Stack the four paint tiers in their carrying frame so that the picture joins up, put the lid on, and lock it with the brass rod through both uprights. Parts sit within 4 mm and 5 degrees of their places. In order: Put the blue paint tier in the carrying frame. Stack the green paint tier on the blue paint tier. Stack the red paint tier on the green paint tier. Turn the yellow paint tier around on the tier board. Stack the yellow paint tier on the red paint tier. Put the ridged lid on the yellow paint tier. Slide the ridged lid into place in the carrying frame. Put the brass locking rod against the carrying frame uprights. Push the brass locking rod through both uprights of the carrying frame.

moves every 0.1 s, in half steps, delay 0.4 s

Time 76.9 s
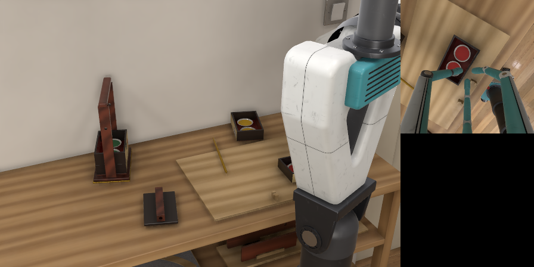C530 R567696563495599515535515408025t500481700i516510700m484509700e646576560

R500514496
R501514497
R501514497
R501514497
R500514496
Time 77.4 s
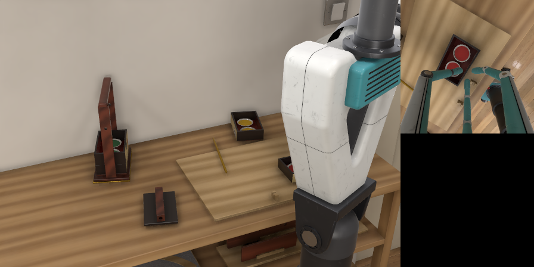C530 R567698563495599514535515407025t500481700i516510700m484509700e645578561

R498514497
R498514497
R499514498
R501512497
R501512497
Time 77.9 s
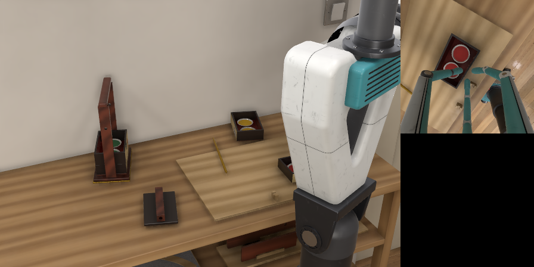C530 R567701563495599514535515407025t500481700i516510700m484509700e645581561

R500512496
R498514497
R498514497
R499514498
R501514497
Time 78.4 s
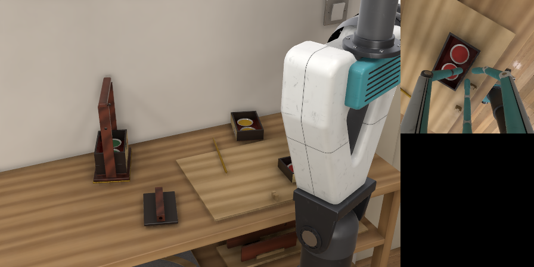C530 R567704563495599514535515408025t500481700i516510700m484509700e645583561

R501514497
R500512496
hold
hold
hold
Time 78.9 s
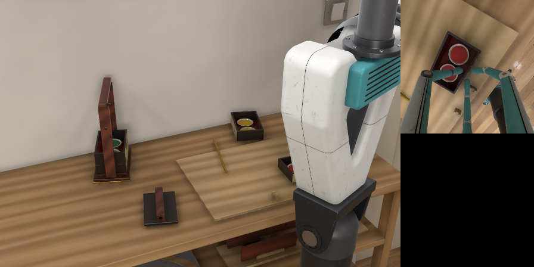C530 R567707563495599515535515407025t500481700i516510700m484509700e645586561

hold
Rt500506500i496497500m505497500
hold
Rt500506500i496497500m505497500
Rt500506500i496497500m505497500
R499498498t500506500i496498500m505497500
Rt500501499i496498500m505497500
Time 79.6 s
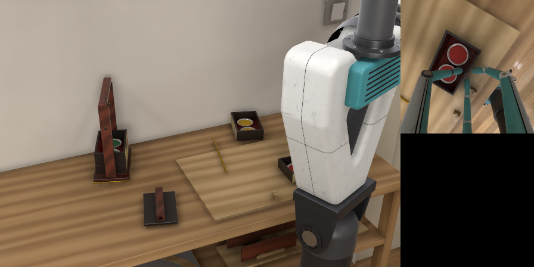C530 R567708563495599515535515408023t500482700i515509699m485509700e645588561

Ri495497500m505497500
Rm505496499
Ri495497500
Rt500504499i495497498m506496498
Rt500514495i484491492m517490492
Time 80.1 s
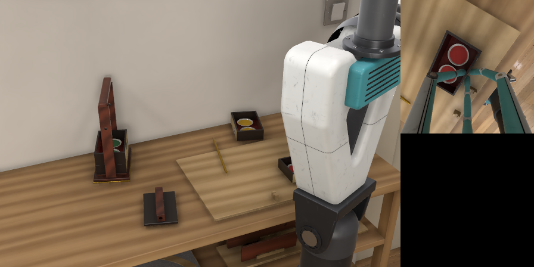C530 R567708563495599515535515408007t500490700i509506700m492505700e645588561

Rt500522491i474485485m527484485
Rt500525489i471483483m531482482
hold
hold
R500492496
R501488497
